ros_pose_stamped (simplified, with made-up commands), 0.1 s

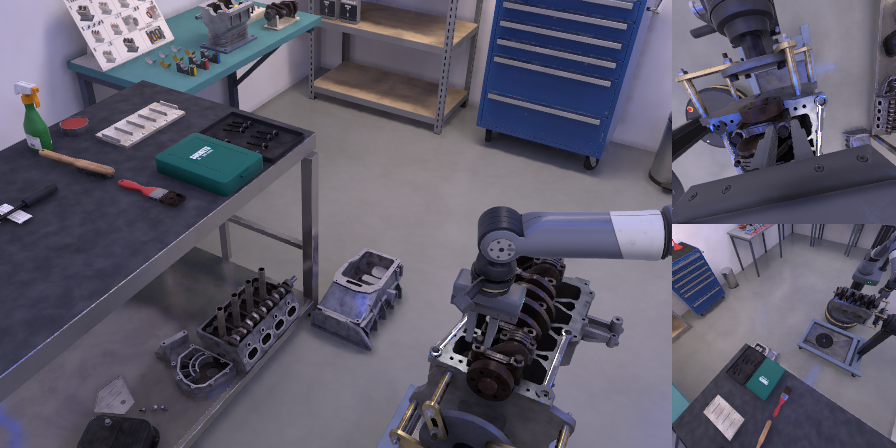R 632 190 1028, 0 0 -100, 100 5 0, 22. Base. Camera 480 1025 1864, 37 -71 -60, -88 -48 2
pose: {position: {x: 0.6318, y: 0.1895, z: 1.0275}, orientation: {x: 0.689, y: 0.724, z: 0.000, w: 0.002}}
gripper: {position: 0.0218}
base: {forward: 0.0000, left: 0.0000, turn_left: 0.000}

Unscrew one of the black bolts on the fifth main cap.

pose: {position: {x: 0.6320, y: 0.1896, z: 1.0274}, orientation: {x: 0.824, y: 0.567, z: -0.001, w: 0.002}}
base: {forward: 0.0000, left: 0.0002, turn_left: 0.000}
